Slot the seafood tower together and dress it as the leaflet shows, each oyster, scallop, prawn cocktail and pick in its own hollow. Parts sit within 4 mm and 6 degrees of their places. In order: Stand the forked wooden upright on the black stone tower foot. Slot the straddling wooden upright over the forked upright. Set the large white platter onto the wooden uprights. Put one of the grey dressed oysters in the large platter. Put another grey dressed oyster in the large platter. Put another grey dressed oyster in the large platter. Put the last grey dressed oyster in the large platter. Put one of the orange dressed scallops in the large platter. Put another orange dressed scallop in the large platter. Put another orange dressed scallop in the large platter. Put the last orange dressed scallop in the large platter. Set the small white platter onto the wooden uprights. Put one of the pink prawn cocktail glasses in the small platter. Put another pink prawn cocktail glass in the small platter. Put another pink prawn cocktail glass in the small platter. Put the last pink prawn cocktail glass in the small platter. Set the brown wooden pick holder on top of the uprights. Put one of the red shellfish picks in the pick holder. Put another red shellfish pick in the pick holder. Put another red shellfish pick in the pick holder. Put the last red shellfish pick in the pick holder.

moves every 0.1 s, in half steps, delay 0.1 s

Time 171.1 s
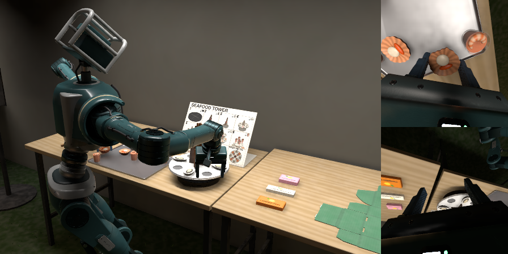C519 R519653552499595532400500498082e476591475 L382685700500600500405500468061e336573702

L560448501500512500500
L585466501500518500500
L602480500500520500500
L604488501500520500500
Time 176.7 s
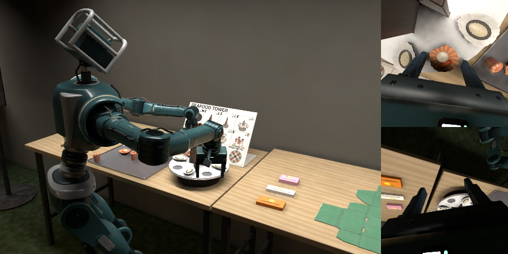C519 R519653552499595532400500498082e476591475 L502676668500600500404500527075e431623692

L456472518500478500500
L441490525500468500500
L435500528499462502500
L436498529499462502504
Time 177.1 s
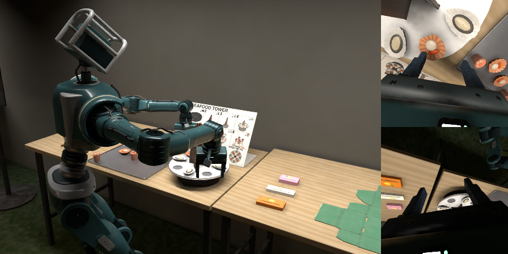C519 R519653552499595532400500498082e476591475 L493670672501600500401501512075e423622698

L436500529499464502500
L435500528500464500500
L435502528500464500497
L432504528499464502500
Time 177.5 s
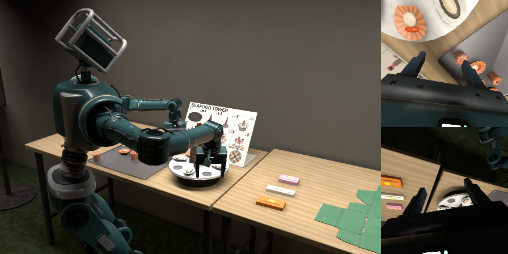C519 R519653552499595532400500498082e475591475 L479670678501600500401501484079e410624706

L432504528499464502500
L437502527500464500500
L443500526500462500500
L450500526499462502500
